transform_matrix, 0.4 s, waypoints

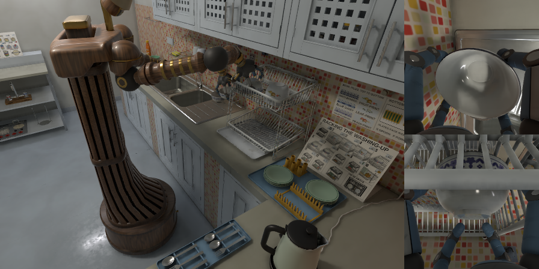R 886 -75 404, 67 17 -72, 32 81 49, 129, tips 0 -102 177, 106 6 178, 0 46 179, -41 6 178. L 889 330 150, 36 6 -93, -47 -85 -24, 134, tips 0 78 179, 72 0 179, 0 -75 179, -80 -1 179. Base. Camera 78 -1462 980, 25 80 -54, 95 -31 0
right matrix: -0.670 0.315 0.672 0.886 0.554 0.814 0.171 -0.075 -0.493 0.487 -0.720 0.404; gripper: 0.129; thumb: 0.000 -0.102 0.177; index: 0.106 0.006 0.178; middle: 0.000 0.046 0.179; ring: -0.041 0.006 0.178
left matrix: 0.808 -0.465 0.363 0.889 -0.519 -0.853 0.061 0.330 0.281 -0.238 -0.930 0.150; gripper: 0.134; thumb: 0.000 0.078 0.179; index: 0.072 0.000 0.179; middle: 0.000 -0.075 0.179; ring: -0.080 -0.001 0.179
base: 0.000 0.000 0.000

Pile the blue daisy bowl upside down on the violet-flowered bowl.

right matrix: -0.595 0.230 0.770 0.867 0.570 0.796 0.202 -0.080 -0.567 0.560 -0.605 0.450; gripper: 0.181; thumb: 0.000 -0.110 0.179; index: 0.110 0.001 0.179; middle: 0.000 0.096 0.179; ring: -0.092 0.001 0.179
left matrix: 0.711 -0.497 0.497 0.851 -0.503 -0.854 -0.135 0.303 0.492 -0.154 -0.857 0.202; gripper: 0.119; thumb: 0.000 0.062 0.178; index: 0.050 0.000 0.176; middle: 0.000 -0.051 0.176; ring: -0.054 0.000 0.177
